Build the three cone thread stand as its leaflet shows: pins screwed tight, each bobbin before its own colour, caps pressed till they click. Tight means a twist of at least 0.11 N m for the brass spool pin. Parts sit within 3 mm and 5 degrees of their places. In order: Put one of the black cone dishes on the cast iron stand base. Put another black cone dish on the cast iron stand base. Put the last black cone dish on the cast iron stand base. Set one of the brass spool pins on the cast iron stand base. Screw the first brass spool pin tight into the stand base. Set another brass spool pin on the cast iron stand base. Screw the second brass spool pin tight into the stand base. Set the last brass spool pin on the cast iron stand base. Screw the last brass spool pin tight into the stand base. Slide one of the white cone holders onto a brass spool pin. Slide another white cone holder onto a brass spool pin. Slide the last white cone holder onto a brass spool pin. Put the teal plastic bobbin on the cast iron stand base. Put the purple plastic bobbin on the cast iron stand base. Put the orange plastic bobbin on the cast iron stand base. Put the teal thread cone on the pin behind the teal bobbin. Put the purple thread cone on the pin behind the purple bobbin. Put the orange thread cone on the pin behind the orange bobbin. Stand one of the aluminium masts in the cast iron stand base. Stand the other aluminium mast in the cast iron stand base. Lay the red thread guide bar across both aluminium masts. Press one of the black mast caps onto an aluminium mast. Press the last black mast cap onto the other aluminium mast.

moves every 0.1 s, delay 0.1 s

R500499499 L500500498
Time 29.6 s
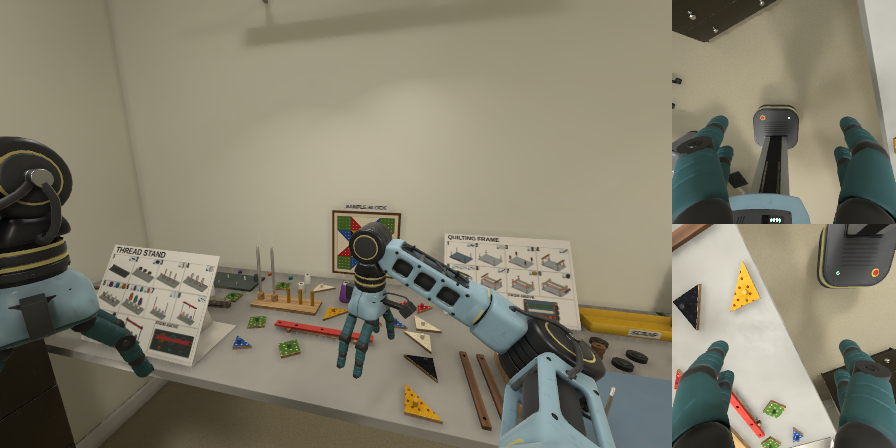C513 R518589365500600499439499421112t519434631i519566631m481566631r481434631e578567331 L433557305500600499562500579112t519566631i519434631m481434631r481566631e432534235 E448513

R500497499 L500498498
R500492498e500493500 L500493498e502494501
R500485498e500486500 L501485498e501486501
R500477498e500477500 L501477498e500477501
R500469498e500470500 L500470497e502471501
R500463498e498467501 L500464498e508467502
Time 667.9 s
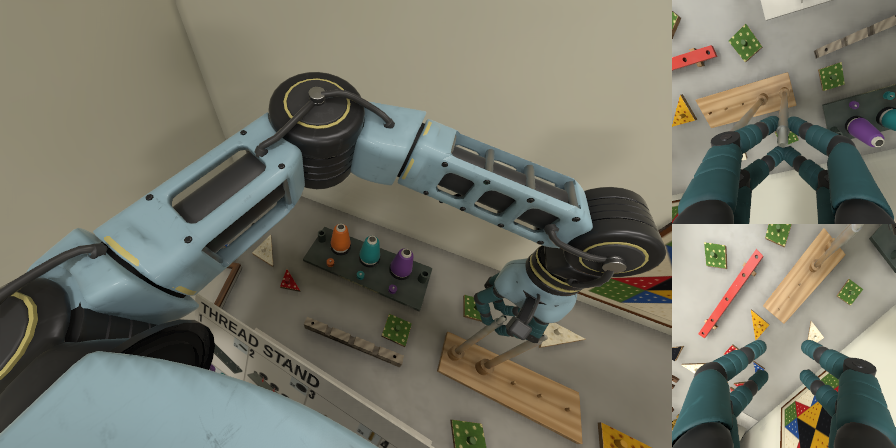C550 R619587272500600501474499597035t519474631i519526631m481526631r481474631e626554198 L570605293501600500427501568005t519510630i519489631m481495630r481505630e496537315 E528550

L499486499
L499485499
L499485499
L499485499
L498485499
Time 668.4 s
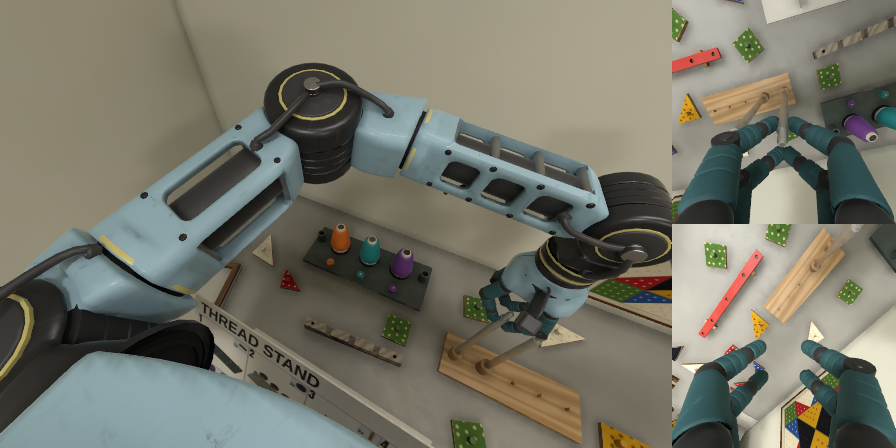C550 R619587272500600501474499597035t519474631i519526631m481526631r481474631e626554198 L570599292501600500427501568005t519510630i519489631m481495630r481505630e496535314 E528550

L498486499
L498488499
L498489500
L498492500
L499494500
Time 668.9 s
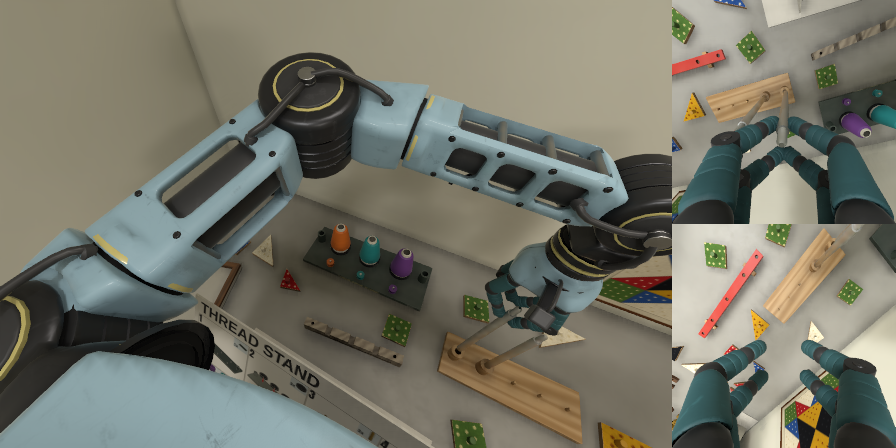C550 R619587272500600501474499597035t519474631i519526631m481526631r481474631e626554198 L570595292501600500427501568005t519510630i519489631m481495630r481505630e496533314 E528550

L499496500
hold
hold
hold
hold
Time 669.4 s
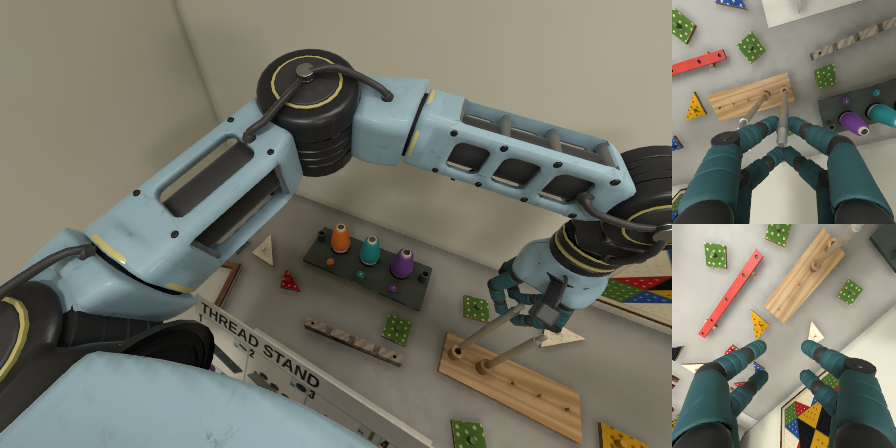C550 R619587272500600501474499597035t519474631i519526631m481526631r481474631e626554198 L570594293501600500427501568005t519510630i519489631m481495630r481505630e496532314 E528550

hold
hold
L497500499
hold
hold
L498499500
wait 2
L495498503
L492497508
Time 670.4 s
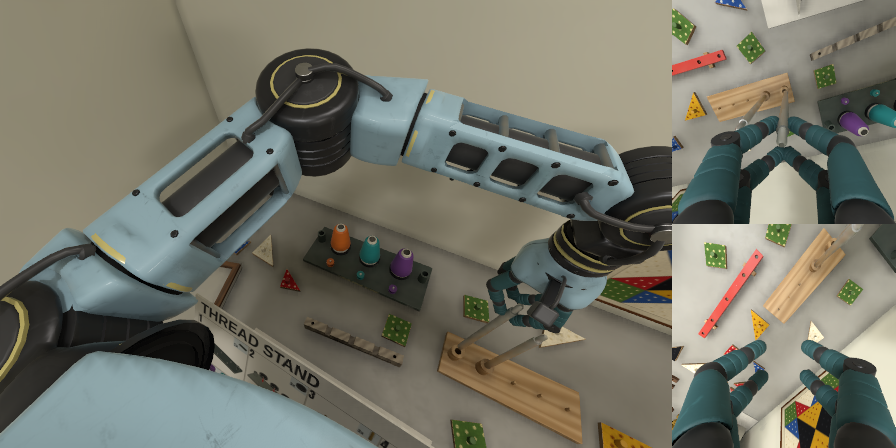C550 R619587272500600501474499597035t519474631i519526631m481526631r481474631e626554198 L569594293501600500427501568005t519510630i519489631m481495630r481505630e495532314 E528550

L486496514
L481495520
L476494525
L472494528
L470495529
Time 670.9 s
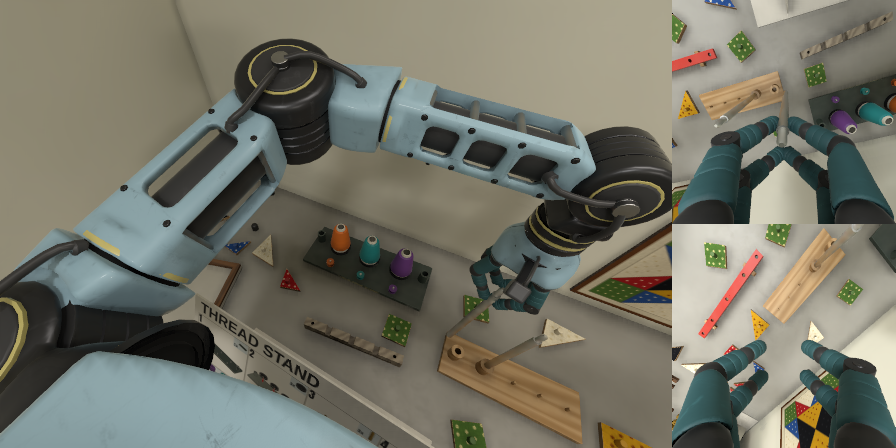C550 R619587272500600501474499597035t519474631i519526631m481526631r481474631e626554198 L563592300502600500427501568005t519510630i519489631m481495630r481505630e488531319 E528550

L468496529
L468498527
L467499525
L466500524500499501500
L464500524t500477487i500538473
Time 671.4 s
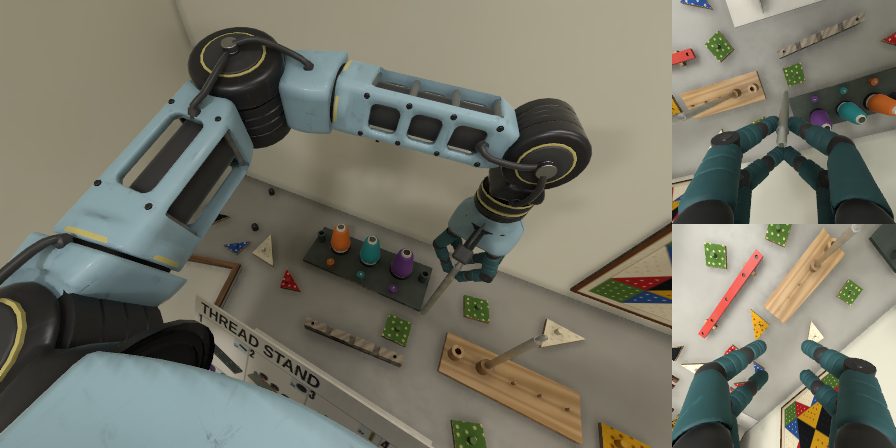C550 R620587272500600501474499597035t519474631i519526631m481526631r481474631e626554198 L551591310502600500427501568005t519510630i519489631m481495630r481505630e475531325 E528550

L463500524500499500500
L462500524
L463500524
L463500524499499500500
L463500524
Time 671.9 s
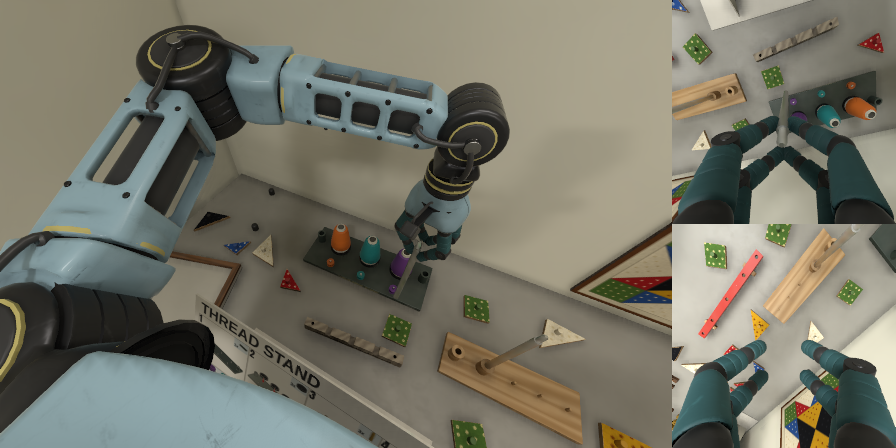C550 R620587272500600501474499597035t519474631i519526631m481526631r481474631e626554198 L537592320502600500426502567005t519510630i519489631m481495630r481505630e460532329 E528550

L463501523
L463501523
L463501523
L463501523e465503498
L463502523500499500500e465503496
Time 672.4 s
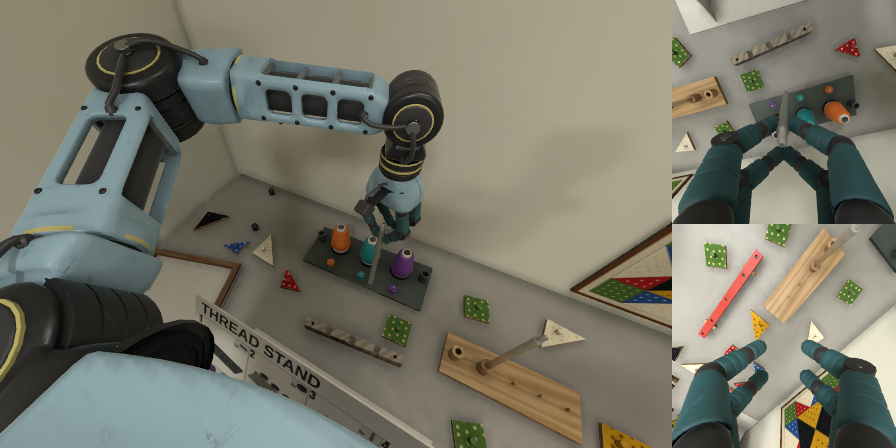C550 R620587272500600501474499597035t519474631i519526631m481526631r481474631e626554198 L523592329503600499426502567005t519510630i519489631m481495630r481505630e445534329 E528550

R495500501500497500500 L463502524
R491500502500494500500t500502500i500499500m500499500r500501500 L463502525
R485500505500489500500t500501500 L463501525
R480500507500486500500t500501500 L464501525
R475501510500482500500 L463502525
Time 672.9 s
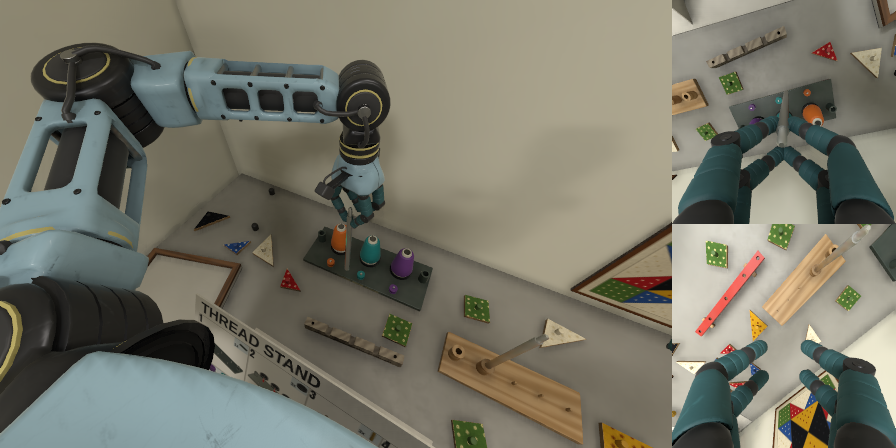C550 R616587273499600501466499594033t519475631i519525631m481525631r481475631e626554200 L509593338503600499425503566005t519510630i519489631m481495630r481505630e432536327 E528550

R471501511500479500500t500501500i500499500m500499500 L463502524500499500500
R470501511500478500500r500501500 L464501524
R469501511500477500500 L465501524
R469501511500477500500i500499500 L467500524
R469501511500477500500t500501500m500499500 L470500524500500500500
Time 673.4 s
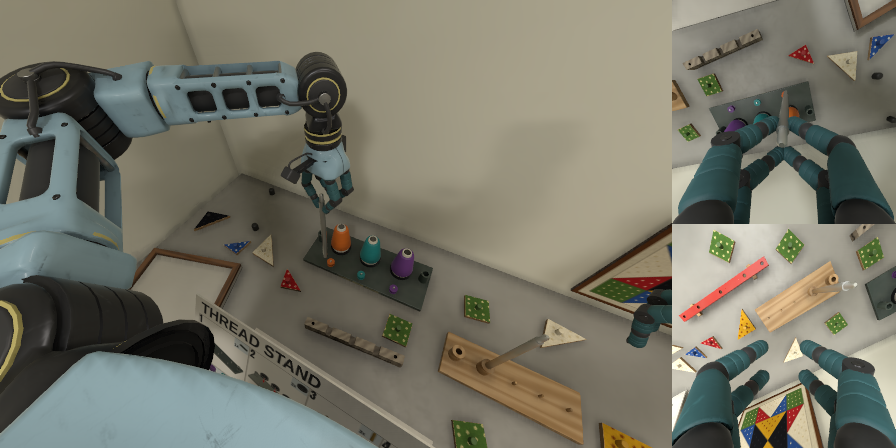C550 R605587277500600500440500580032t519476631i519524631m481524631r481476631e627557208 L495593348504600499425503566005t519510630i519489631m481495630r481505630e421539323 E528550

R469501511500477500500r500501500e500501523 L476500525
R470501510500477500500e500497521 L483500527
R470501511500477501500i500499500m500499500r500501500e499496522 L493500529
R471501511500477501500e499496522 L502500530
R471502511500480501500e498496523 L509500530
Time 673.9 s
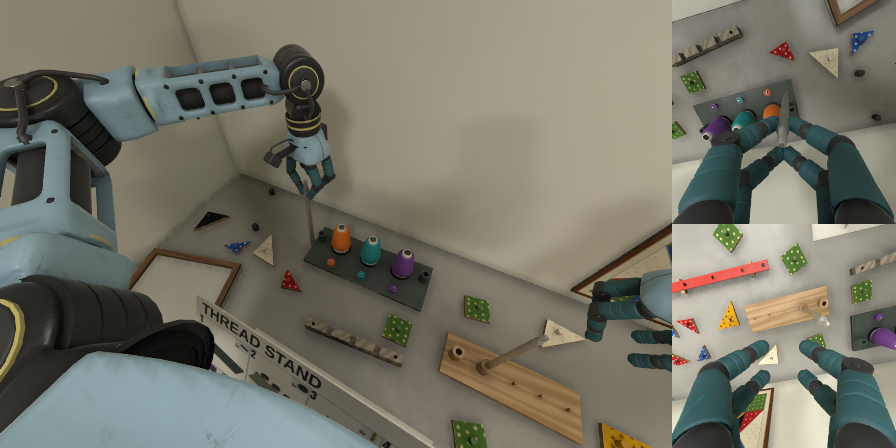C550 R593589281500600500418500558030t519477631i519523631m481523631r481477631e627557216 L489594358504600498425504566005t519510630i519489631m481495630r481505630e421540322 E528550

R472505511500483500500e498498523 L513501528
R473508510 L514502525e524497510
R475510510 L512505521
R480510508 L509508513
R485509506501499501500 L504510506
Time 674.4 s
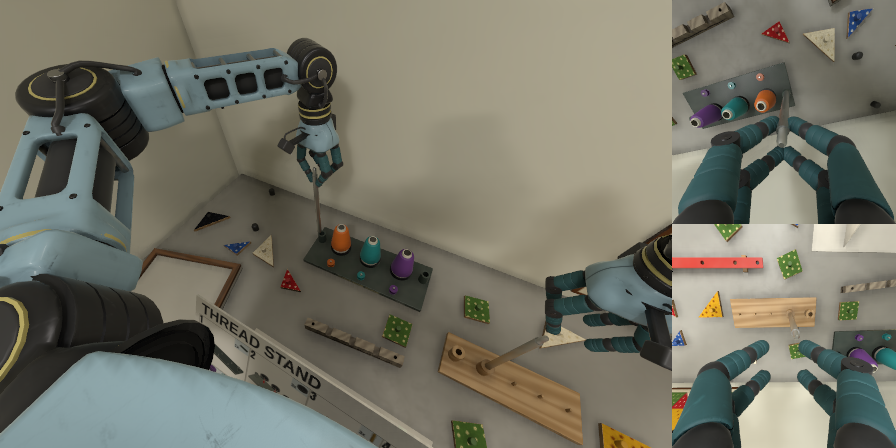C550 R583592285500600499411500545029t519477631i519523631m481523631r481477631e625557225 L494596368503600498425504566005t519510630i519489631m481495630r481505630e429539326 E528550

R490506503 L502508501
hold
hold
hold
hold
hold
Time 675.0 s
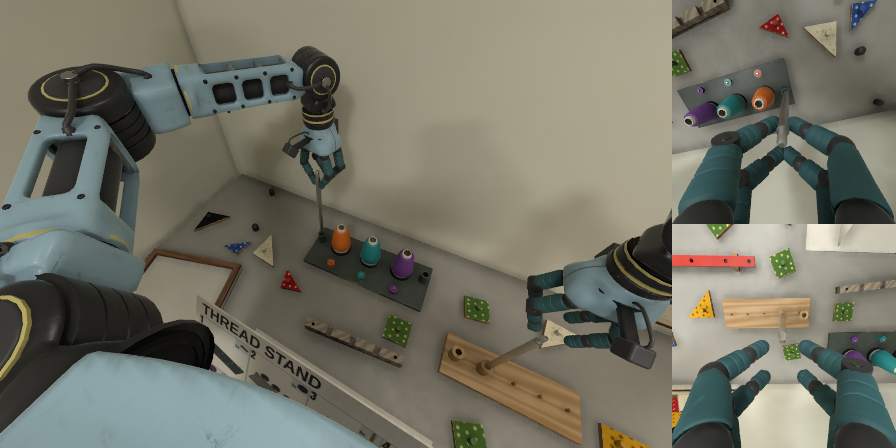C550 R581593286499600500410499545029t519477631i519523631m481523631r481477631e625558226 L494598369504600499425504566005t519510630i519489631m481495630r481505630e429540326 E528550

hold
R501500499 L500499498
L501499498
hold
hold
L500499499
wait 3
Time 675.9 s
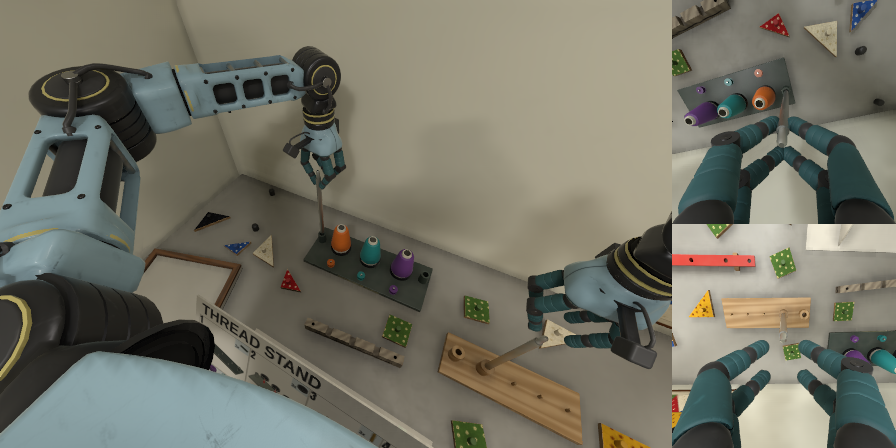C550 R581593287499600500410499545029t519477631i519523631m481523631r481477631e625558226 L495598369504600499425504566005t519510630i519489631m481495630r481505630e429540326 E528550

L499499498
Lt500477488i500538472
L498500498
L499502499
L499503499
L500503499
L500503499
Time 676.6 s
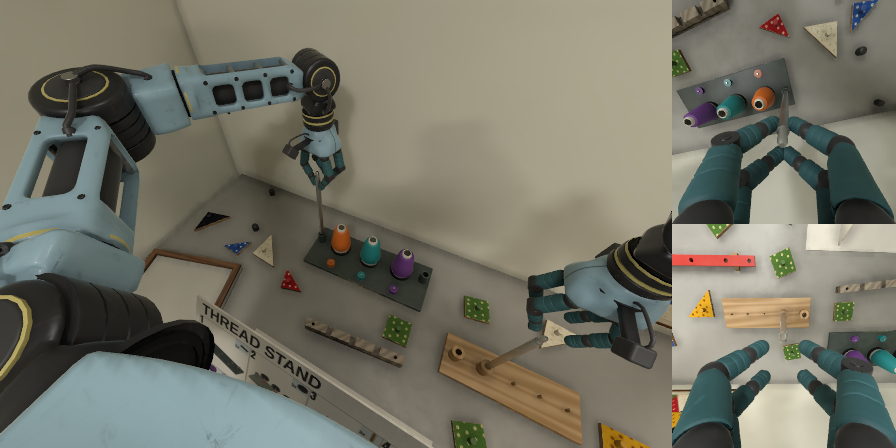C550 R581593287499600500410499545029t519477631i519523631m481523631r481477631e625558226 L494599369504600499425504566005t519510631i519489631m481495630r481505630e429541326 E528550

L500503499
L500503499
hold
L499502498
hold
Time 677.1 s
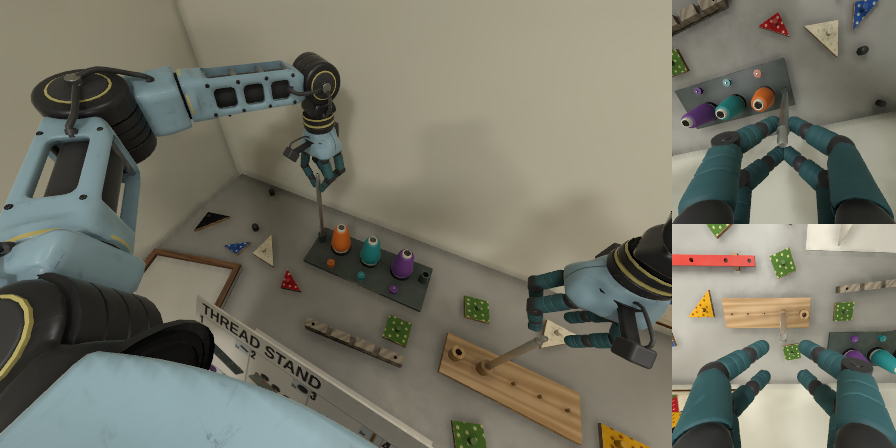C550 R581593287499600500410499545029t519477631i519523631m481523631r481477631e625558226 L494600369503600499425504566005t519510631i519489631m481495630r481505630e429541326 E528550

L499501498
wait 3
L500500499
L500501499
L501503499
L501505499
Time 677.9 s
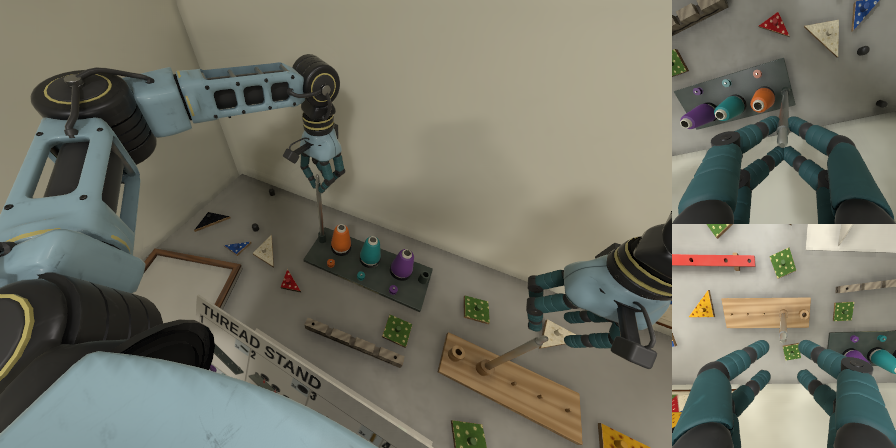C550 R581593287499600500410499545029t519477631i519523631m481523631r481477631e625558226 L494601369504600499425504566005t519510631i519489631m481495630r481505630e429541326 E528550

L501506499
L500507499
L500507499
L500507499
L500507499
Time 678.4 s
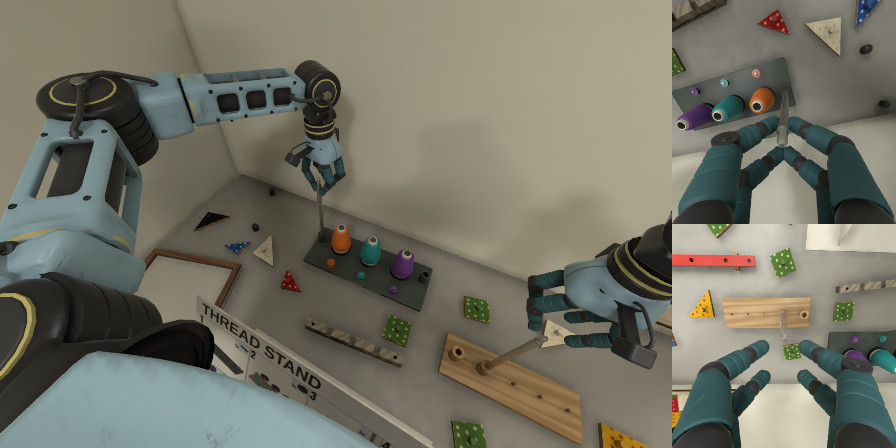C550 R581593287499600500410499545029t519477631i519523631m481523631r481477631e625558226 L495604369503600499425503566005t519510631i519489631m481495630r481505630e429542327 E528550

L500506499
L499506499
L499505499
L499504499
hold
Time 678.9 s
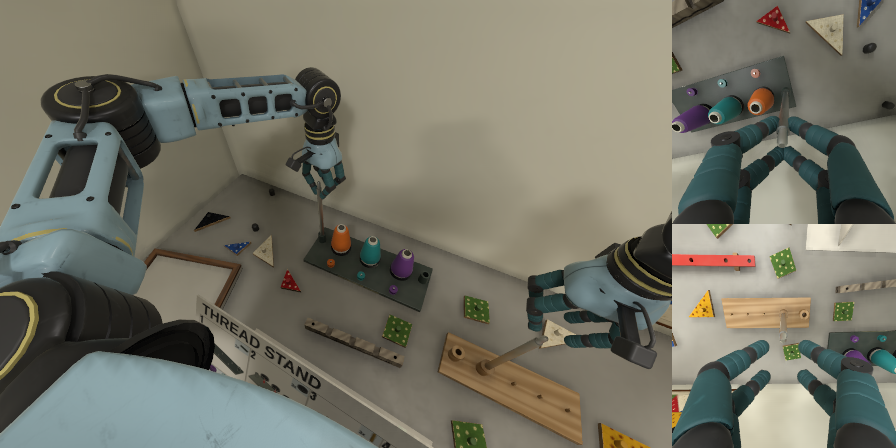C550 R581593287499600500410499545029t519477631i519523631m481523631r481477631e625558226 L495607369504600499425504566005t519510631i519489631m481495630r481505630e429543327 E528550

L499501499
hold
hold
L500501499
L500502499
hold
L500503499
L500504499
L499504499
L499505499
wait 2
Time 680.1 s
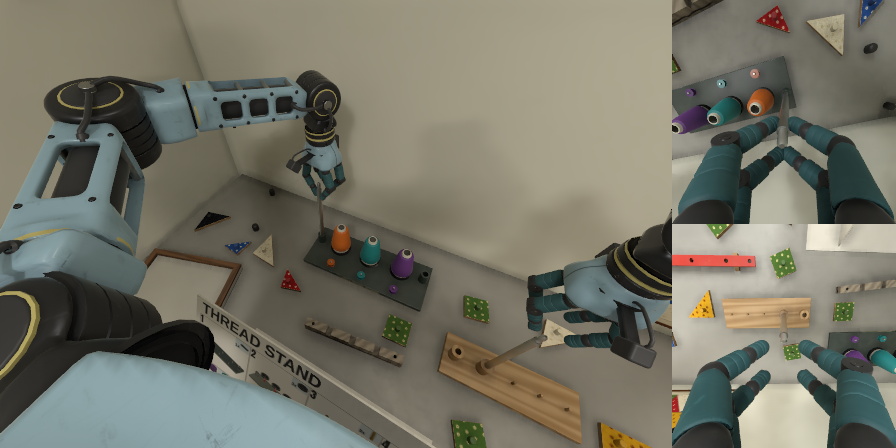C550 R581593287499600500410499545029t519477631i519523631m481523631r481477631e625558227 L495607369503600498425503566005t519510630i519489631m481495630r481505630e430543328 E528550

L499504499
L499502500
hold
L499501500t500483492i500531481m500524484r500476484
Lt500494498i500511495m500509496r500491496
Lt500501500i500499500m500499500r500501500
Lt500503500i500497500m500497500r500503500
Lt500505500i500496500m500495500r500505500
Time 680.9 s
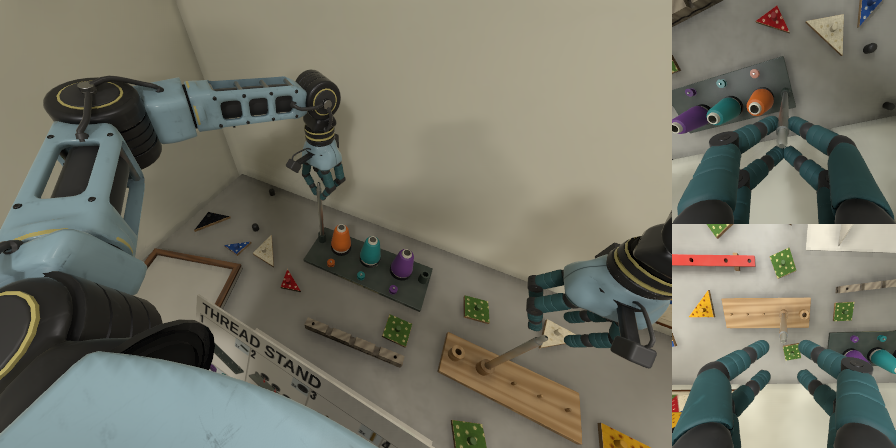C550 R581593287499600500410499545029t519477631i519523631m481523631r481477631e625558226 L495607369503600498425503566010t519512631i519486632m481493630r481507630e430543327 E528550

Lt500510500i500492499m500489500r500511500
Lt500507500m500489500
Lt500503500i500496500m500492501r500508501
Lt500503500i500496500m500493500r500507500
L500499498i500498500r500505500
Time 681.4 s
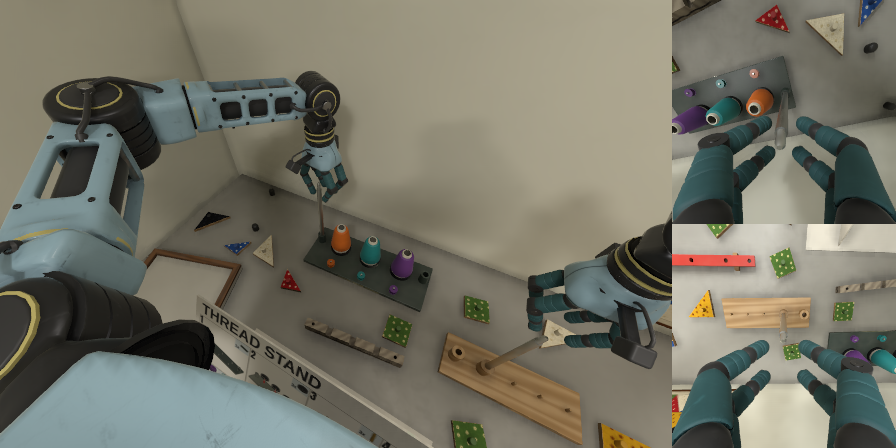C550 R581593287499600500410499545029t519477631i519523631m481523631r481477631e625558226 L495608369503600499425504566025t519520631i519479631m481481631r481519631e429544327 E528550

Lm500496500r500504500
hold
L500499499
hold
L500499499
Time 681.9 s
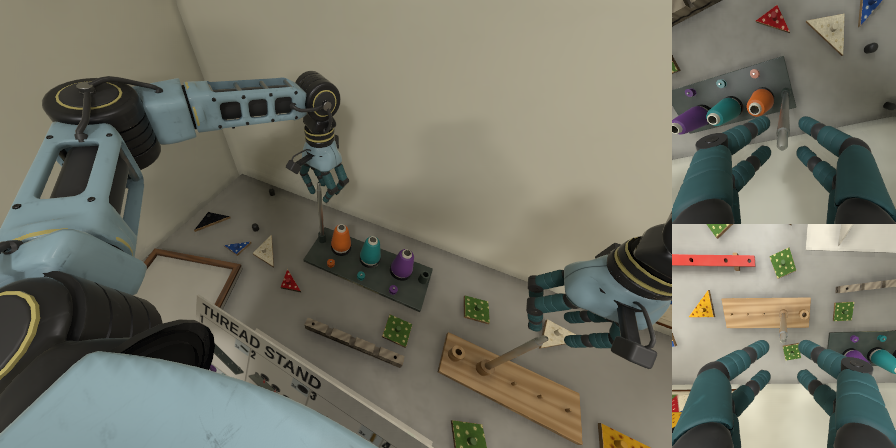C550 R581593287499600500410499545029t519477631i519523631m481523631r481477631e625558226 L495607369504600499425504566029t519523631i519478631m481478631r481522631e429543327 E528550

hold
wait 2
R500501498 L500495499
R500504498 L500489499
R500508498 L500481499
R500511498t500501500m500499500 L499475499
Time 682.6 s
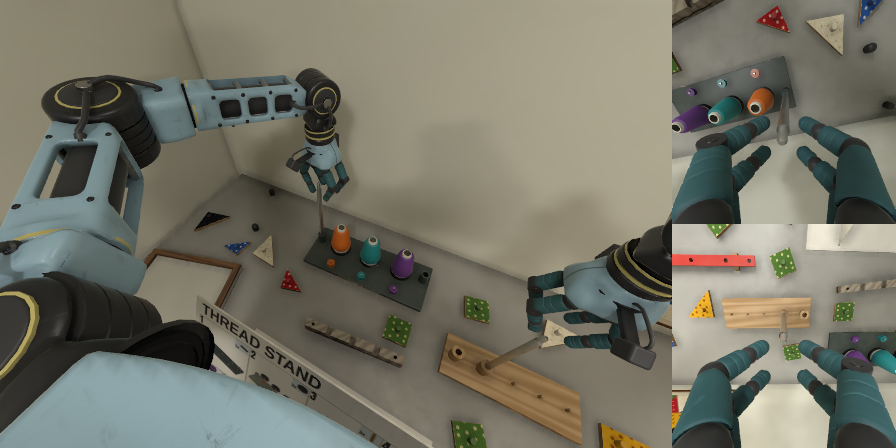C550 R581594286499600500410499545029t519477631i519523631m481523631r481477631e625558226 L495605369504600499425504566029t519523631i519478631m481478631r481522631e429543327 E528550

R499513498r500501500 L499469500
R499514498 L497467501500499500500
R500515498 L490471503500496500500
R500516499i500499500 L482477506500493501500
R500516499 L474485509500490501500
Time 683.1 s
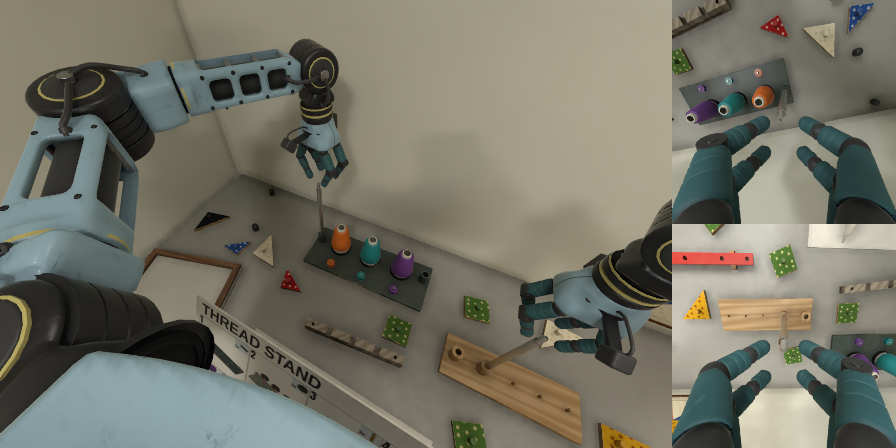C550 R581600286499600500410499545028t519478631i519523631m481522631r481478631e625560225 L492594370504600499423503563029t519523631i519478631m481478631r481522631e428540326 E528550

R500516499 L469489511500488501500
R500514499 L465492512500487501500
R500512499 L464493512500487501500
R500509499 L465493512500487502500
R499507499 L467493512501488502500e489497494
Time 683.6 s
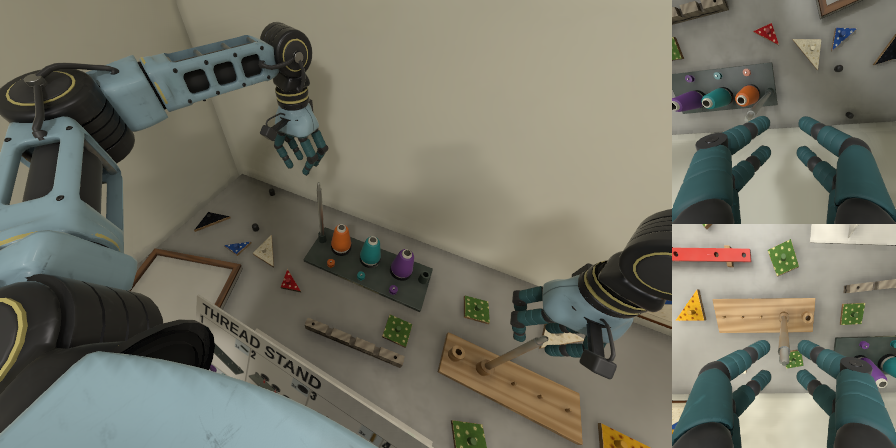C550 R581605286499600500410499545028t519478631i519522631m481522631r481478631e625562224 L480591374503600499413503550029t519523631i519478631m481478631r481522631e422540323 E528550

L471493511501489502500
R500502499 L475494509501491501500
L480495507500493501500
L485497505500494501500
L490498502
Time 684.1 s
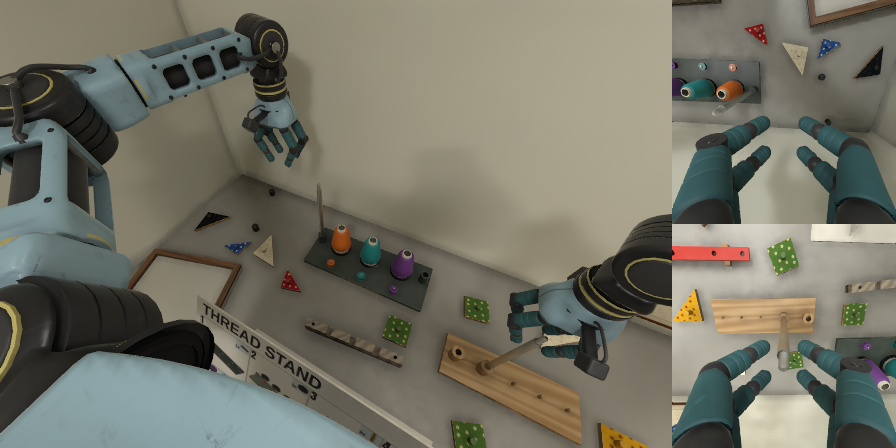C550 R581607286499600500410499545028t519478631i519522631m481522631r481478631e625563223 L470589378501600500408501539029t519523631i519478631m481478631r481522631e419539321 E528550

hold
L498499499
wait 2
Rt500503499i500497499m500497499r500503499
Rt500509497i500487496m500487496r500513496
Rt500503499i500496499m500496499r500504499
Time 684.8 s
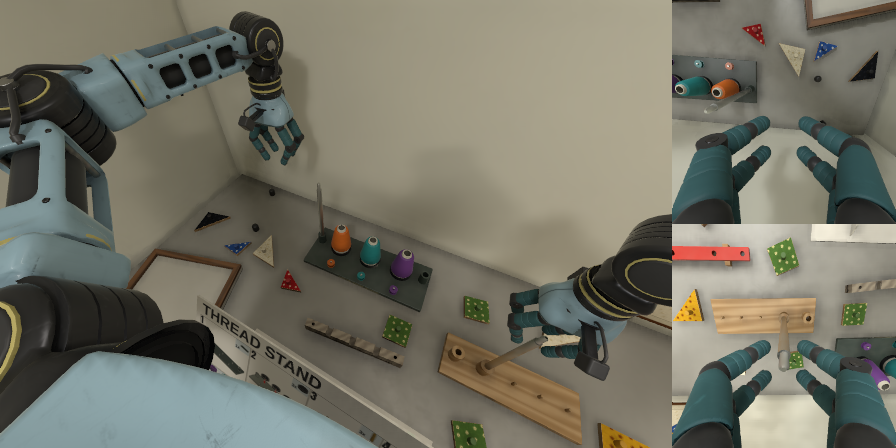C550 R581607286499600500410499545021t519482630i519518630m481518630r481481630e625563223 L469589379501600500407501537029t519523631i519478631m481478631r481522631e418539321 E528550

Rt500509498i500487496m500486496r500513496
Rt500501502i500500502m500500502r500500502
Rt500501502m500500503
Rt500496502i500506503m500501503r500498503
Rt500496500m500498501r500502501
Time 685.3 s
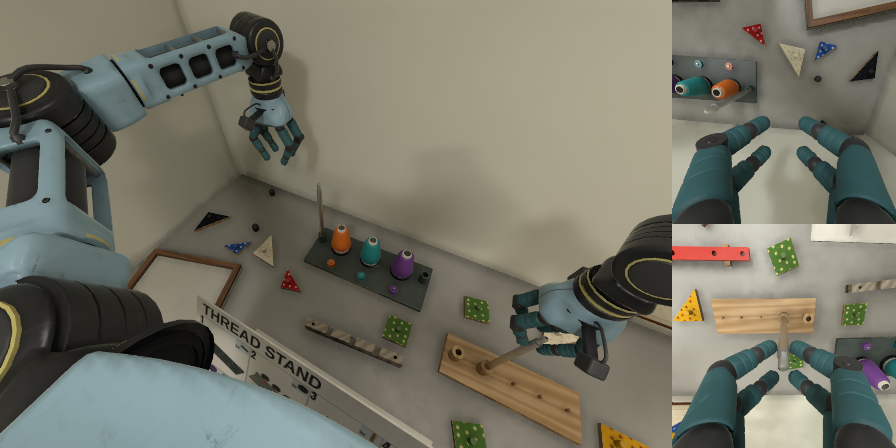C550 R581607286499600500410499545014t519485631i519515631m481513631r481486630e625563223 L469589379501600500407501537029t519523631i519478631m481478631r481522631e418539321 E528550

Rt500497500m500495500
Ri500502500m500495500r500504500
Rm500495500r500504500
Rm500495500r500504501
Rr500504500
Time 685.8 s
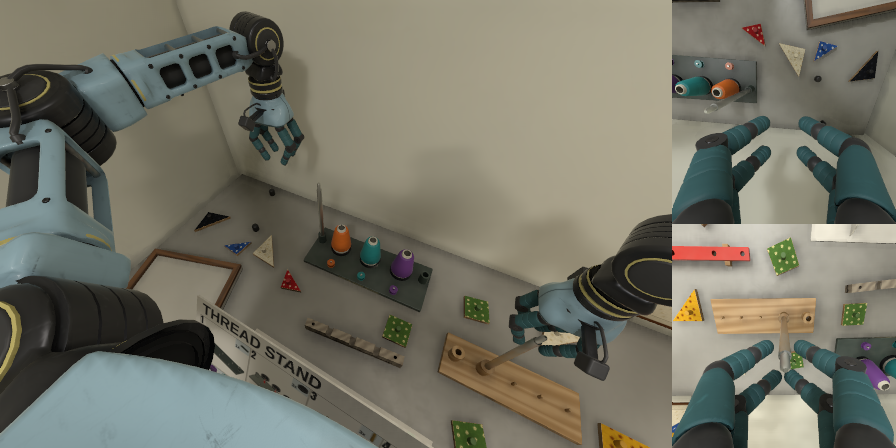C550 R581607286499600500410499545020t519482631i519518631m481507631r481491631e625563223 L469589379501600500407501537029t519523631i519478631m481478631r481522631e418539321 E528550

Rr500505500
Rt500507498i500490497m500491496r500509496
Rt500516493i500476489m500477486r500522487
Rt500504500i500496500m500498499r500503499
Rt500500501i500499501m500494498r500505498
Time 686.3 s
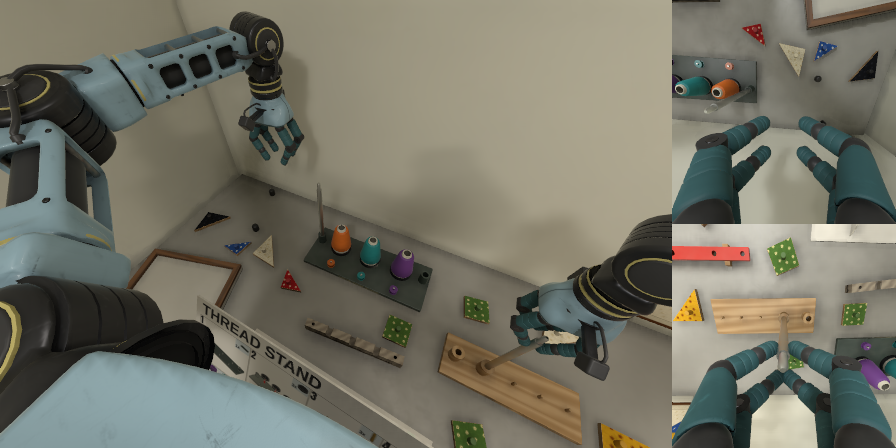C550 R581607286499600500410499545008t519488629i519511629m481505631r481494631e625563223 L469589379501600500407501537029t519523631i519478631m481478631r481522631e418540321 E528550

R500498498t500509496i500485494m500481489r500519490
R500497498t500519490i500472483m500468478r500531479
R500495499t500521488i500469479m500466473r500535474
R500492499i500469480m500466474
R500489499t500515493i500476487m500472482r500528482
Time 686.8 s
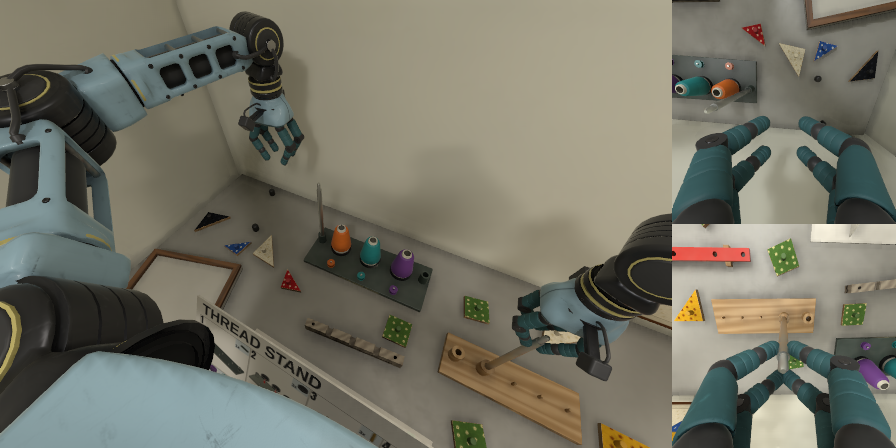C550 R581606286499600500410499545005t519489629i519510629m481504631r481494631e625562223 L469589379501600500407501537029t519523631i519478631m481478631r481522631e418540321 E528550

R500487498t500509497i500485493m500480489r500520489
R500486498t500507498i500487494m500483491r500517491
R500486498t500510496i500483492m500479488r500521489
R500487499t500513494i500480490m500475485r500524486
R500486500t500516492i500477487m500472482r500528482
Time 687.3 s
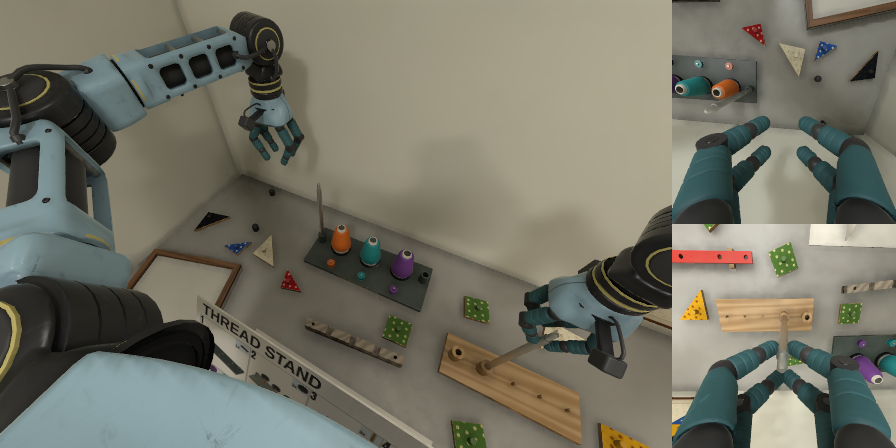C550 R581601286499600500410499545006t519488630i519510630m481504631r481494631e625561224 L469589379501600500407501537029t519523631i519478631m481478631r481522631e418539321 E528550

R500486500t500518491i500474484m500469478r500531479
R500486499t500520490i500471481m500467475r500533476
R500487498t500520489i500469480m500466474r500534474
R500489498
R500491498
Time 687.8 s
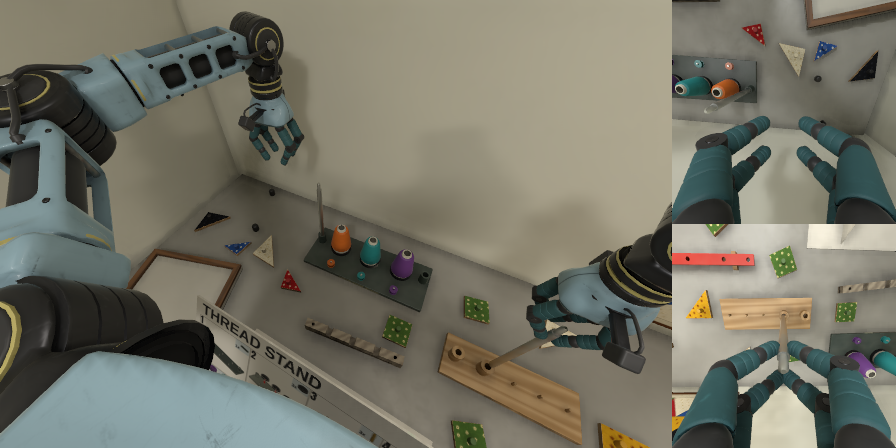C550 R581596286499600500410499545005t519489629i519510629m481504631r481494631e625559225 L469589379501600500407501537029t519523631i519478631m481478631r481522631e418539321 E528550

R500493499
R500495499
hold
hold
hold
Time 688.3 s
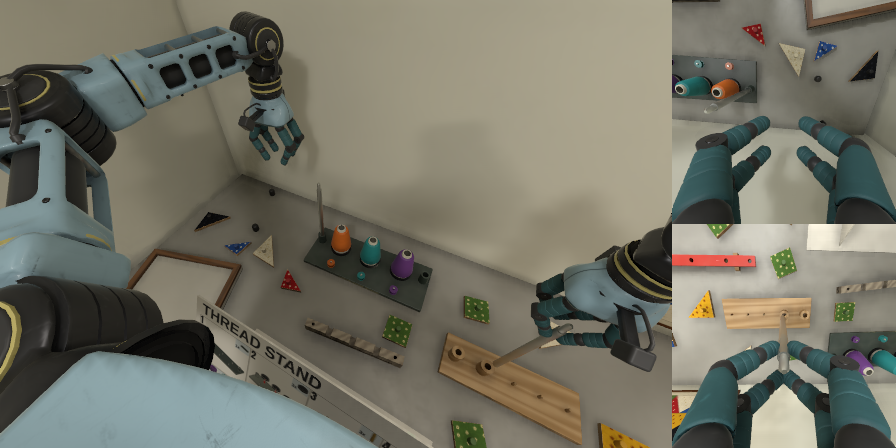C550 R582594286499600500410499545005t519489629i519510629m481504631r481494631e625559225 L469589379501600500407501537029t519523631i519478631m481478631r481522631e418539321 E528550

R498498502
R497497507e498495510
R494495515e496491518
R493494522e494490524
R491494527
R489495530
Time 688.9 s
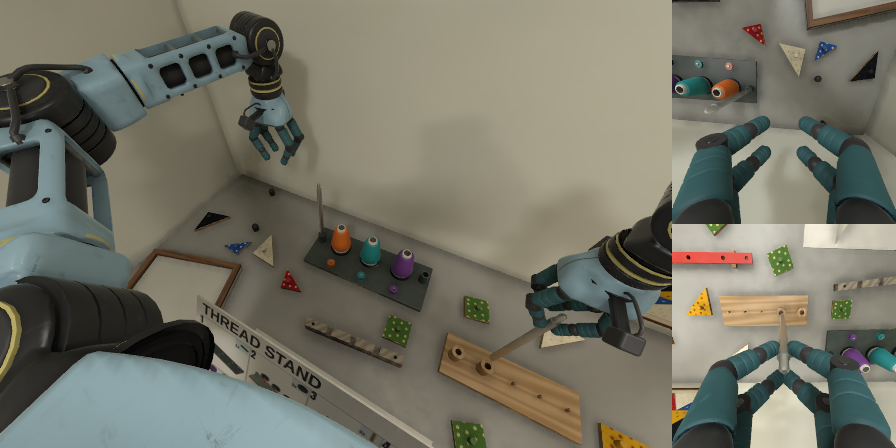C550 R580593291499600500410499545005t519489629i519510629m481504631r481494631e623556232 L469589379501600500407501537029t519523631i519478631m481478631r481522631e418540321 E528550

R487497532e487493533
R486499533e486490533
R485500534e485490531 Le502498501
R485501534e483493532
R485500534
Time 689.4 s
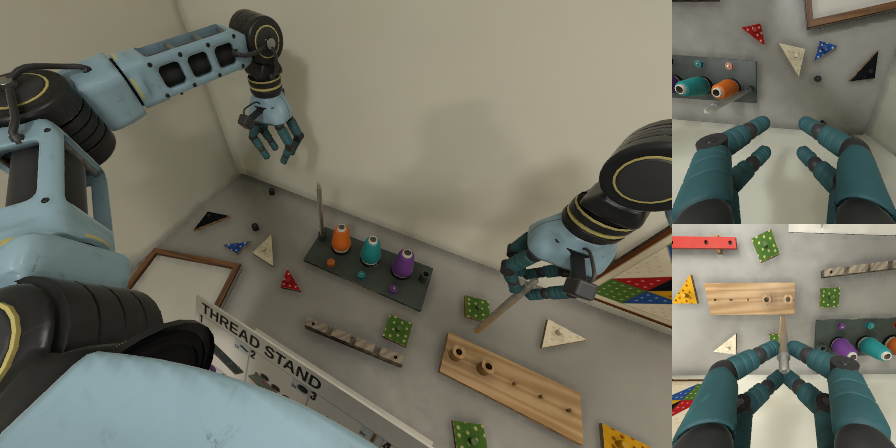C550 R575591304499600499410499545005t519489629i519510629m481504631r481494631e618552244 L469588379501600500407501537029t519523631i519478631m481478631r481522631e418539321 E528550

R485501534
R485501534501500501500
R485501533
R485501533
R485502533
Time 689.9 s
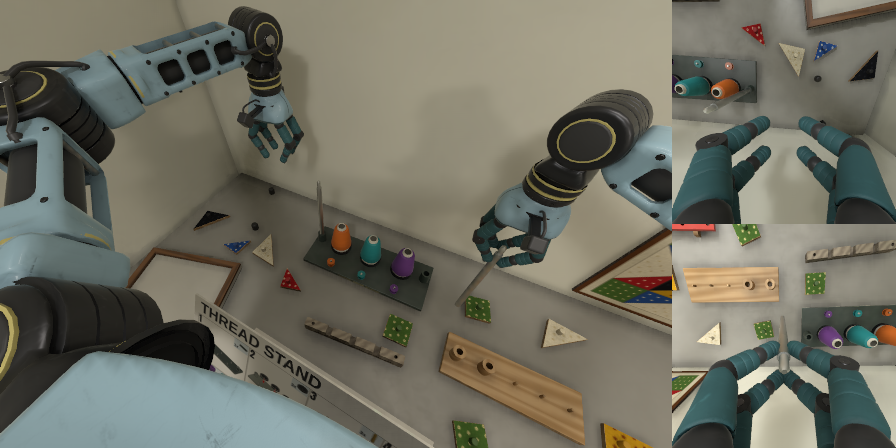C550 R568591317498600499411499545005t519489629i519510629m481504631r481494631e609551255 L469587379501600500407501537029t519523631i519478631m481478631r481522631e418539320 E528550

R485502533t500519490i500469479
R486503533
R486503532
R487504531
R490505526
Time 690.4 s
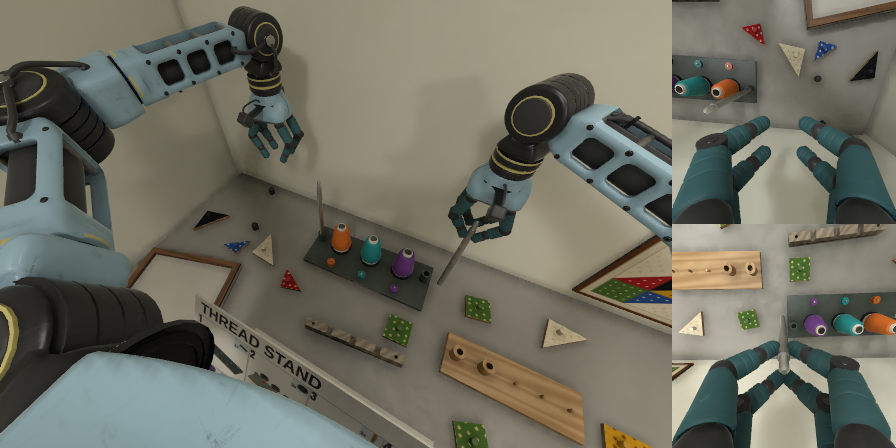C550 R562592331498600499411499545005t519489629i519510629m481504631r481494631e598550265 L469587379501600500407501537029t519523631i519478631m481478631r481522631e419539320 E528550

R493507519
R496509511
R499510504
hold
hold
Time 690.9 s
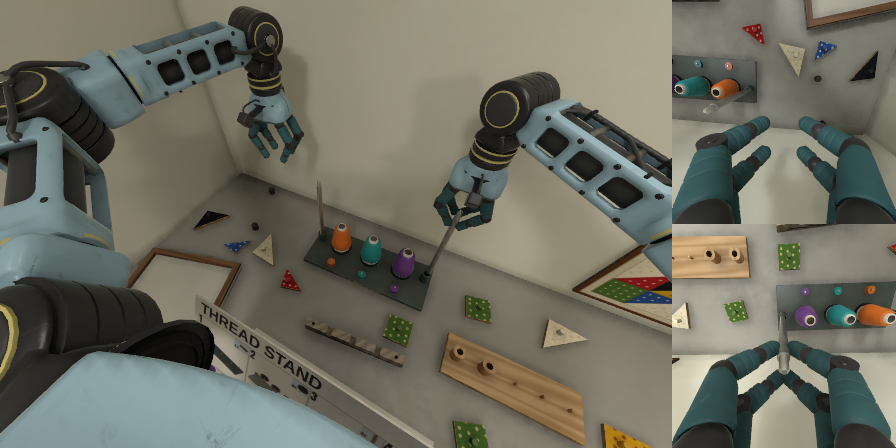C550 R560595337498600500411498545005t519489629i519510629m481504631r481494631e594551268 L469587378501600500407501537029t519523631i519478631m481478631r481522631e419539320 E528550

R500501498501500500500
hold
hold
hold
hold
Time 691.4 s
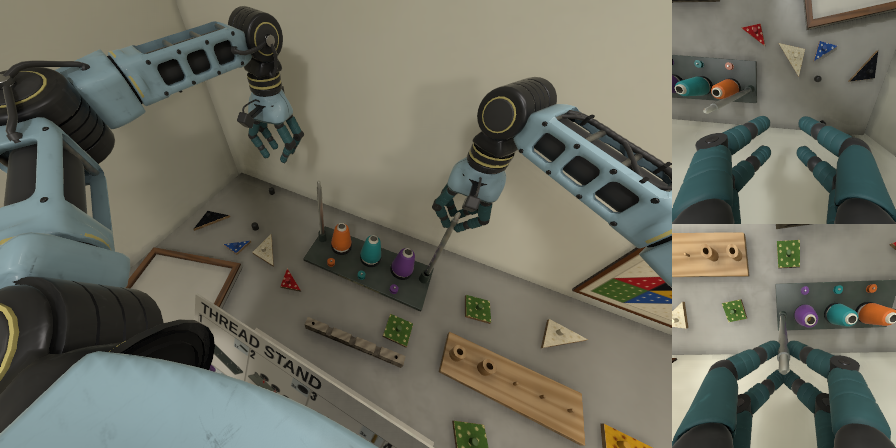C550 R560596337498600500411498545005t519489629i519510629m481504631r481494631e594551268 L469587378501600500407501537029t519523631i519478631m481478631r481522631e419539320 E528550

hold
R501499498
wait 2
R500500498
hold
R500501498
R500502498i501468478
R500503499
R501503499
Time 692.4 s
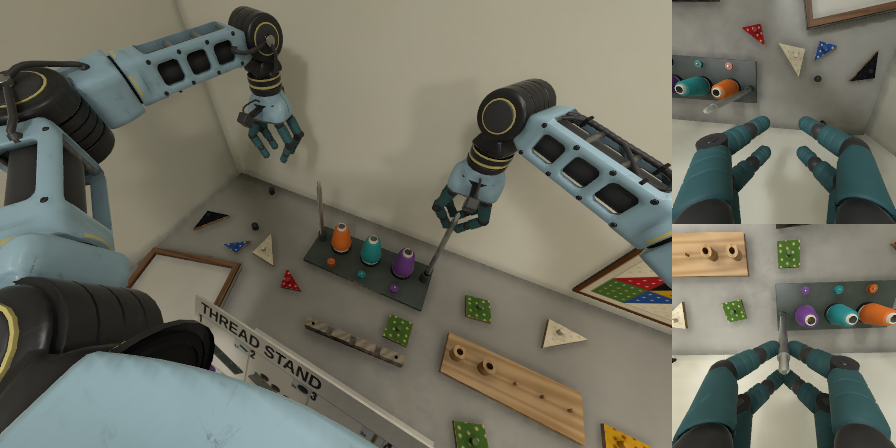C550 R560597337498600500411498545005t519489629i519510629m481504631r481494631e594552268 L469587378501600500407501537029t519523631i519478631m481478631r481522631e419539320 E528550

R501504499
R501504498
R501504498
R501503498
R501503498
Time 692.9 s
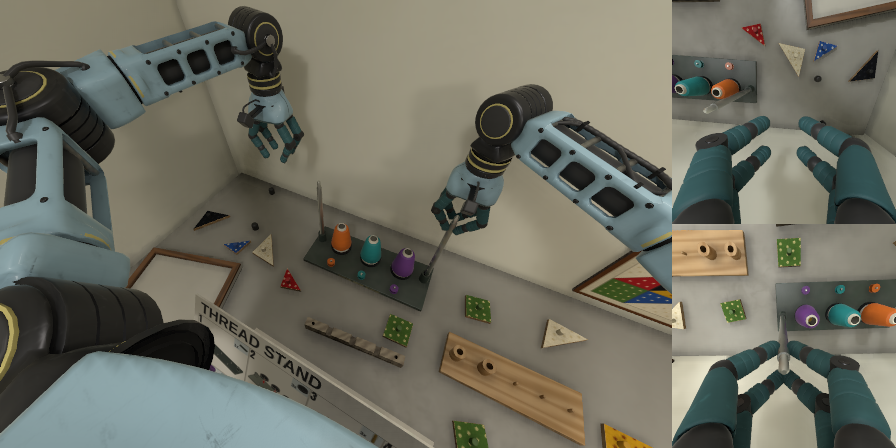C550 R560599337498600500411498545005t519489629i519510629m481504631r481494631e594553268 L469587378501600500407501537029t519523631i519478631m481478631r481522631e419539320 E528550

hold
R500501498
R500501499
hold
hold
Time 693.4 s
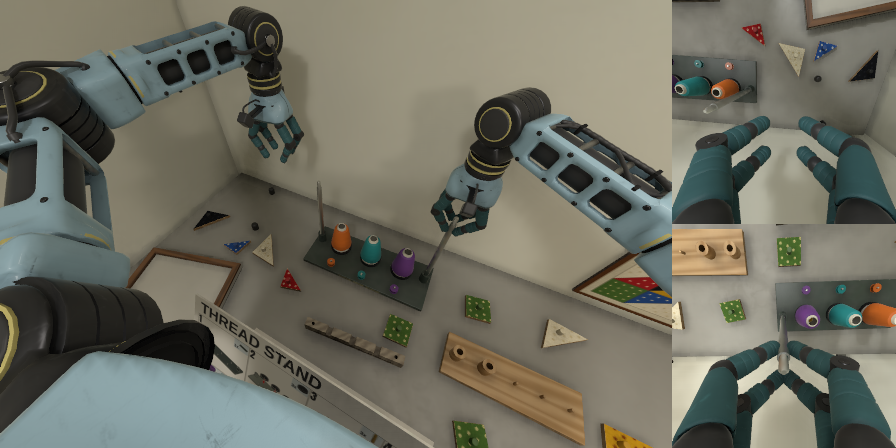C550 R560600337498600500411498545005t519489629i519510629m481504631r481494631e594553268 L469587378501600500407501537029t519523631i519478631m481478631r481522631e419539320 E528550

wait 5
R500501498
R501502497
R501504497
R501506497t499518491i501468478
R501507498i501468478
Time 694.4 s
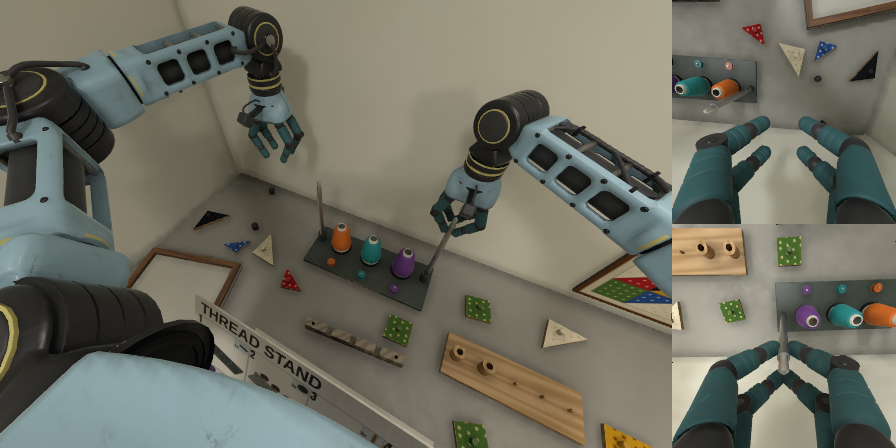C550 R560601337498600500411498545005t519489629i519510629m481504631r481494631e594554268 L469587378501600500407501537029t519523631i519478631m481478631r481522631e419539320 E528550

R500508498i501468478
R500508498t500519491i501468478
R500507498i501468478
R500507498i501469478
R500506498
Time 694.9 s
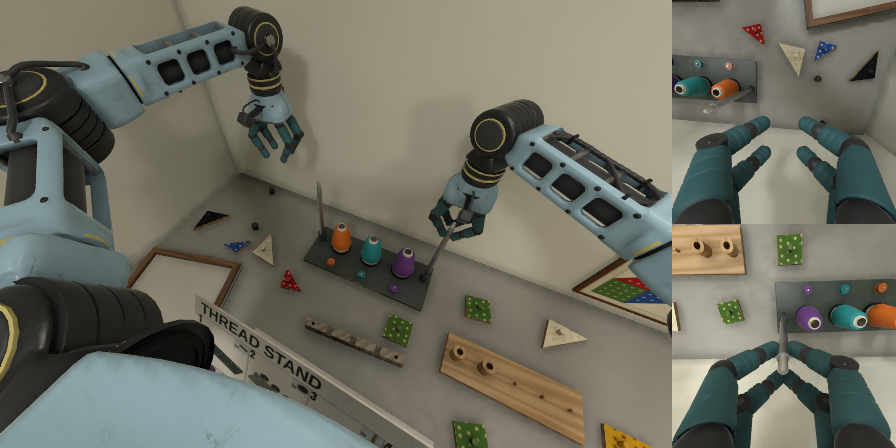C550 R560604337498600500411498545005t518489629i519510629m481504631r481494631e595555267 L469587378501600500407501537029t519523631i519478631m481478631r481522631e419539320 E528550

R500506498
hold
R500503499
hold
R501502499
